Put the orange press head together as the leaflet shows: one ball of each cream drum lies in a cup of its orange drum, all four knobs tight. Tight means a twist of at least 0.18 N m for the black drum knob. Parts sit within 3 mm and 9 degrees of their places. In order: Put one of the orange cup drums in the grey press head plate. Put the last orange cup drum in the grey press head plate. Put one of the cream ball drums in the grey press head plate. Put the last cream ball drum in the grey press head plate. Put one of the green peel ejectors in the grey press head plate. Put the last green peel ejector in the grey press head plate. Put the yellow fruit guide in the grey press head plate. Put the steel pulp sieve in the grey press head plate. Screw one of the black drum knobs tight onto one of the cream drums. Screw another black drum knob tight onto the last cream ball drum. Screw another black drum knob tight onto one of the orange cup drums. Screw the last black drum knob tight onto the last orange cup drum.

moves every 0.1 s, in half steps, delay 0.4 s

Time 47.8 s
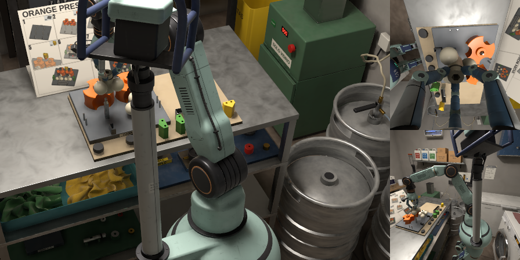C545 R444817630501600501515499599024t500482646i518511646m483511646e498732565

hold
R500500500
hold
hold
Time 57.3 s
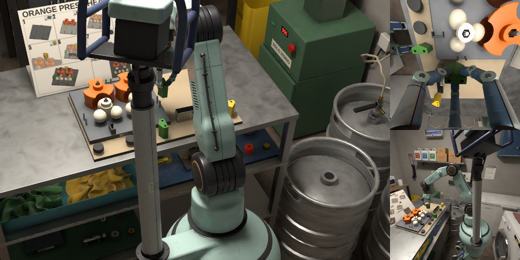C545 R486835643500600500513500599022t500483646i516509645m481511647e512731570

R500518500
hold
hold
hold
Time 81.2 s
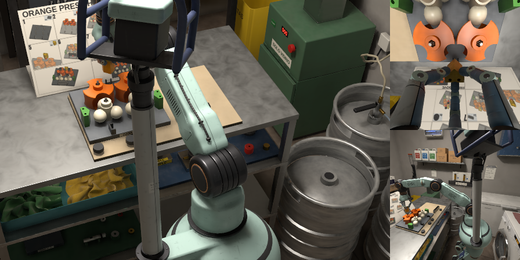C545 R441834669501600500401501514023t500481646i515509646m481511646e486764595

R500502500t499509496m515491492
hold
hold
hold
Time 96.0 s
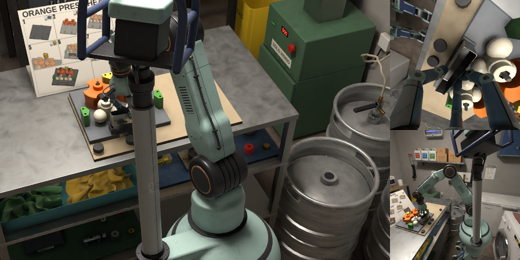C545 R461846620511599496462508592017t500476647i507511642m492511642e499733568

R498510499
R498510499
R500510500
R502510501i499493498m500494499
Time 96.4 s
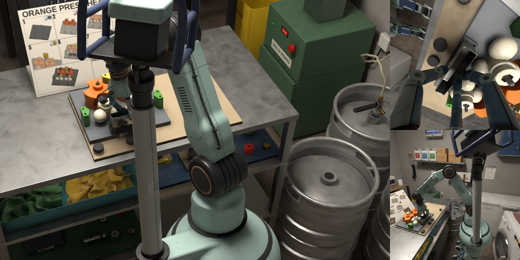C545 R461848620515599498462508592018t500476647i507511642m492511642e497734568

R502510501
R500512500
R500512500
R500498500
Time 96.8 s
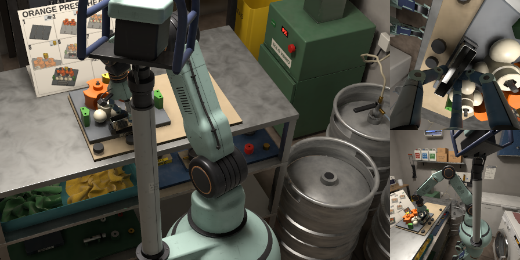C545 R461850620515599498462508592018t500476647i508511643m493511642e496735569

hold
Rt500513495m501493498
hold
hold
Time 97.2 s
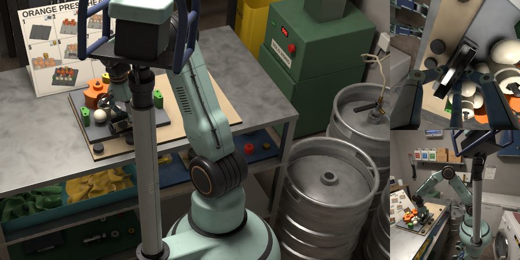C545 R461851620515599498462508592017t500476647i507511642m492511642e496736570

hold
R500490500499500502500i498492498
R500480500499500504500
R502478501498500508500
R502480501497500510500
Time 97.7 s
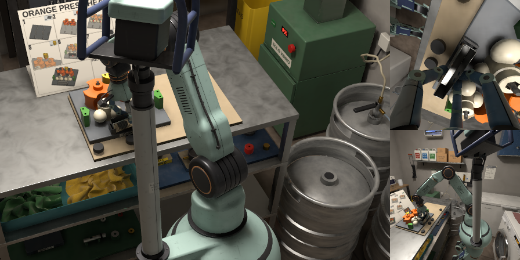C545 R461851620515599498462508592018t500476647i507511642m492511642e496735569

R502488501497500510500
R502496501496502507500
hold
R500498500499500502500
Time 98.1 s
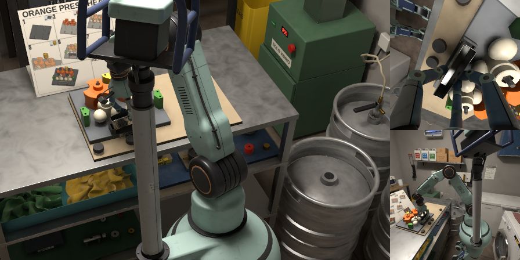C545 R461848620512599497462507592017t500476647i507511642m492511642e498734568

hold
Ri499493498
hold
hold
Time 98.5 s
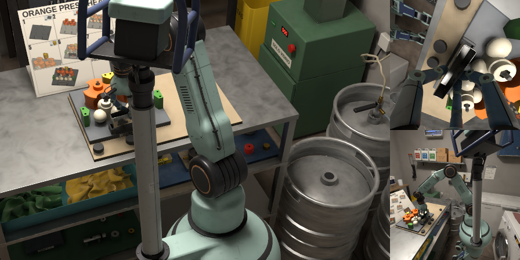C545 R461847620507600495462508592017t500476647i507511642m492511642e500733568

R500502500499500502500
R500502500498500506500
R499502502495500509500
R499502502494500511500
R500504500497500510500
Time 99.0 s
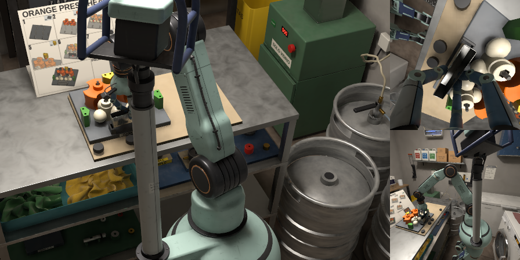C545 R461846620506600495462507592017t500476647i507511642m492511642e500733567

R500508500
R501510498
R501510498
R500510500
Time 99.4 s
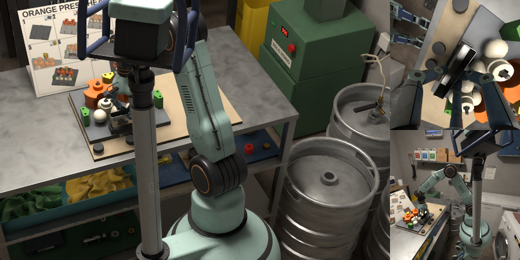C545 R461847620500600492462507592017t500476647i507511642m492511642e501733568

R499512502
R499512502
R500512500
R501512498
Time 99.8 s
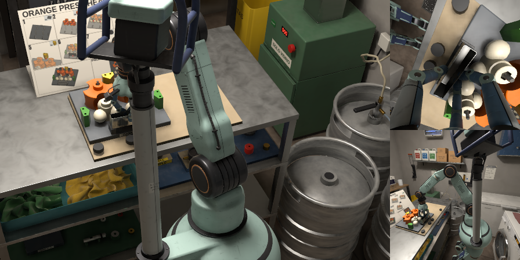C545 R461849620499600492462507592017t500476647i507510642m492510642e501733569

R500500500
hold
hold
hold
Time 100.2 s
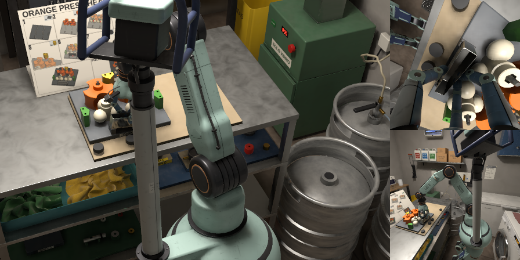C545 R461851620498600492461507592017t500476647i507510642m492511642e500734570

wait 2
R501498498
R501490498
R501480498501500496500
R501478498502498492500
R498482499504498489500
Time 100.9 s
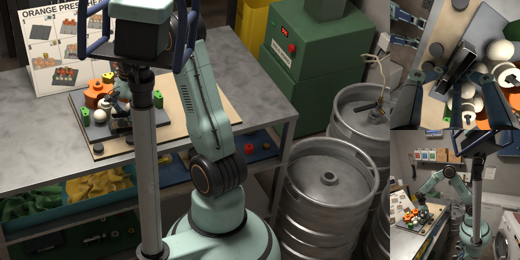C545 R461851620499600492462507592017t500476647i507510642m492511642e500734570

R498490499504500489500
R500494500503500490500
hold
hold
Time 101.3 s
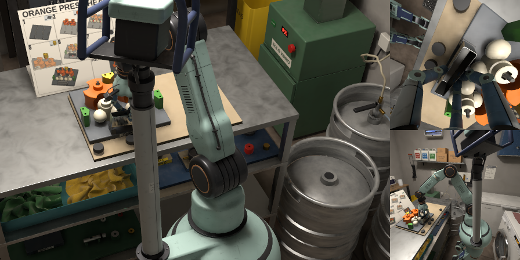C545 R461848620501600493461507592017t500476647i507511642m492511642e501733568

hold
R497500501501500498500
R497502501502500494500
R498504499502502492500
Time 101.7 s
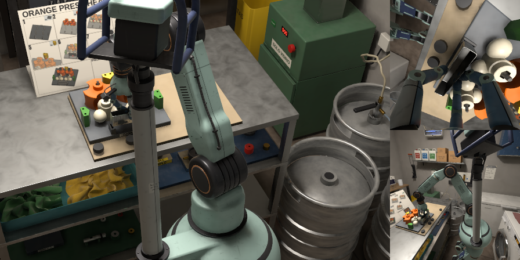C545 R462846620508600495461508592017t500476647i507511642m492511642e499733568

R500504500502502492500
R501506503502500494500
R501508503
R500508500
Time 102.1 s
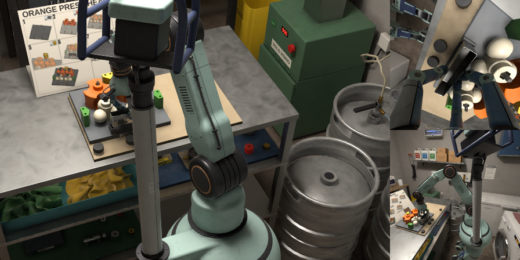C545 R461847620511599496462508592017t500476647i507511642m492511642e499733568

R500510500
R500510500
R500510500
R500510500
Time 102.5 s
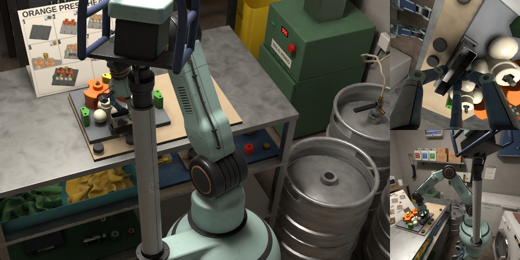C545 R461848621514599497462508592017t500476647i507511642m492511642e497734569

R500510500
R500512500
R500512500
R500498500t500514494i498493497
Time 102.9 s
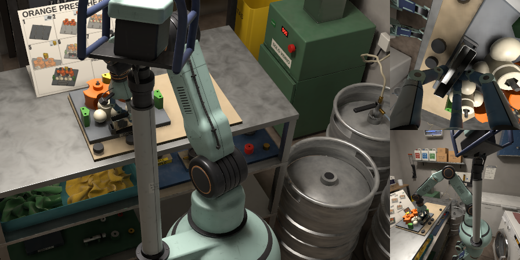C545 R461850620514599497462508592017t500476647i507510642m492510642e496735569

Ri498493498
Rm502493498
hold
hold
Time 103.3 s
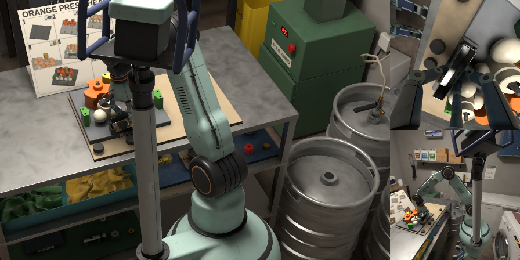C545 R461852620514599497462508592017t500476647i507510642m493510642e496736570

hold
R500490500
R500482500499500502500
R501480498498500506500
R503482499497500510500
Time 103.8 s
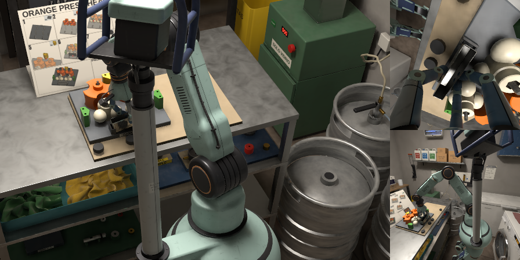C545 R461851620514599497462508592017t500476647i507511642m492511642e496736570

R502488501497500510500
R502496501498500508500
hold
R500500500499500502500
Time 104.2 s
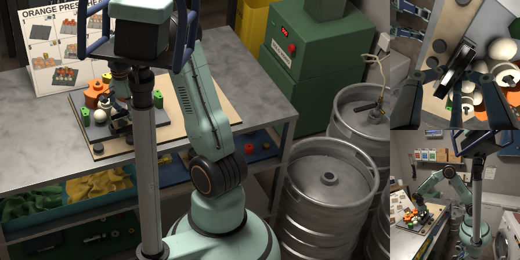C545 R461848620511599496462508592017t500476647i507511642m492511642e498734569

hold
Rt500513495i499493498
R500498500
hold
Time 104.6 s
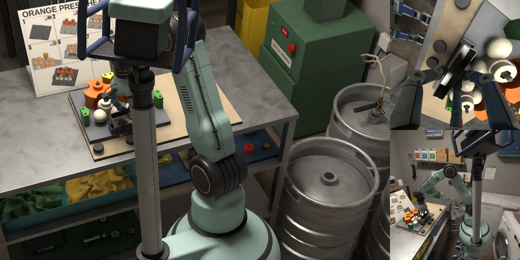C545 R461847620506600494462508592017t500476647i507511642m492511642e500733568

hold
R500500500499500504500
R501502503497500510500
R501502503494500511500
R500502500495500509500
R500506500498500506500
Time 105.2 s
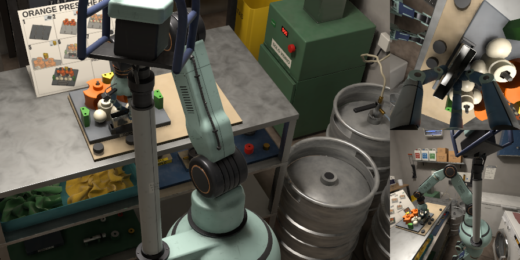C545 R461847620506600494462507592017t500476647i507510642m492510642e500733568

R500508500
R501510498
R501510498
R500510500
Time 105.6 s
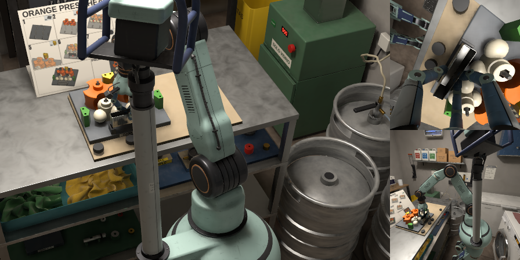C545 R461848620499600491461508592017t500476647i507510642m492510642e501733569

R500510500i500493499m501493498
R500510500
R500510500
R500510500
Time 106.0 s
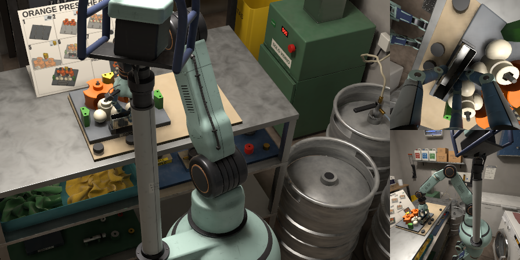C545 R461850620498600491461507592017t500476647i507510642m492510642e501733569

R500510500
R500510500
R500508500
R500504500
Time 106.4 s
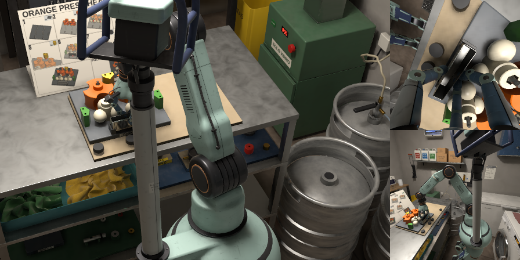C545 R461852620498600491461508592017t500476647i507510642m492510642e500734570

hold
hold
R500502500t500506498i500497499m500497499
Rt500499500i499500500m501500500
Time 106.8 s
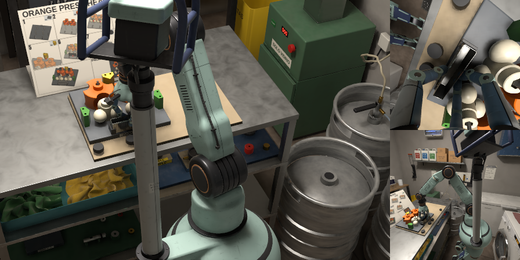C545 R461854620498600491461507592017t500476647i507510642m492510642e500735571

Rt500498500i502501500m498501500
Rt500496500i504502501m496502501
Rt500495500i511504502m489504502
Rt500495500i514503503m484505504
Rt500500499i512502503m483505505
Ri508501502m484504504
R500494500t500502500m488503502
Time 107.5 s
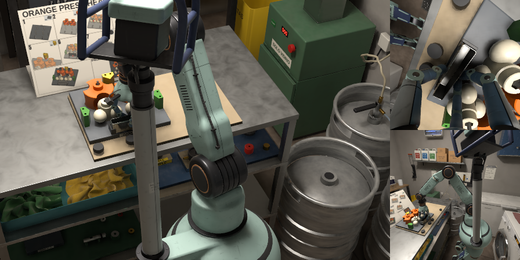C545 R461854620498600491461507592023t500472647i509512643m491511642e500735571

R498486499i503500501m494501501
R498470499m503499499
R498448499500498500500m506498499
R495444494499486502500m506498499
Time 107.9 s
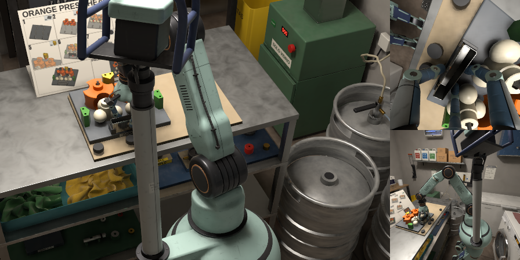C545 R461854620498600491461507592043t500470646i523515646m472516647e500735571

R488462486501468503500
R479482474503446503500
R467492464505422506500
R461498456505410506500
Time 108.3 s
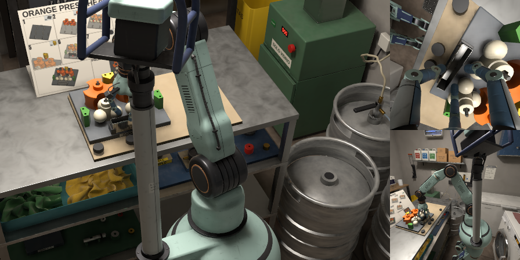C545 R461846620498600491459507591044t500471647i525514647m472515647e501733568

R460500456507404504500
R460502456505404504500
R460502456503404503500
R460500456505402504500
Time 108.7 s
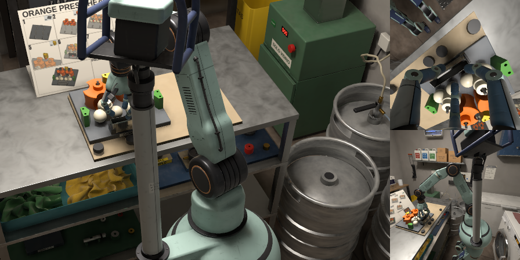C545 R455842614498600493422503562042t500471647i525514647m474514646e502730563

R462498454505404504500
R465504457504414501500
R473514466503432499500
R481530479502452501500
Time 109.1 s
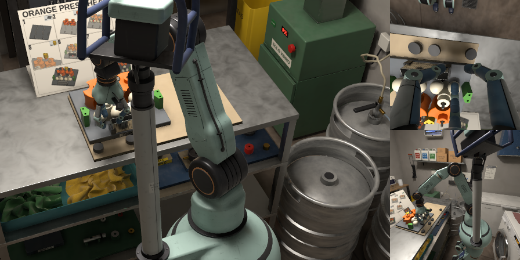C545 R446842604500600497400499493042t500471647i525514647m474514646e499729559

R490550491502476501500
R497548497500492500500
R500532500
R502516501
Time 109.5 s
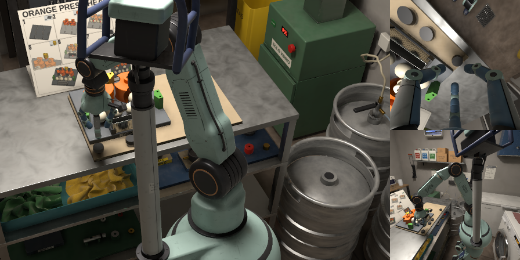C545 R439844595500600500422500438042t500471647i525514647m474514646e497729556

hold
R500500500
hold
hold
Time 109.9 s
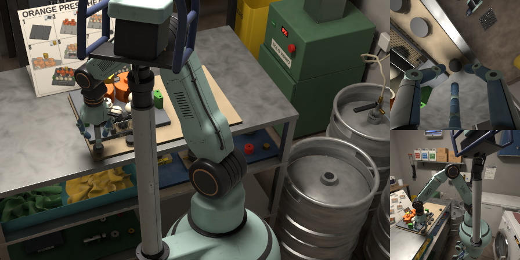C545 R439853595500600500426500432042t500471647i525514647m474514646e492732559

R500502500t500498500i502501500m498501500
R501508498
R501518496t500498500i502501500
R501526496
R501532498
R500532500
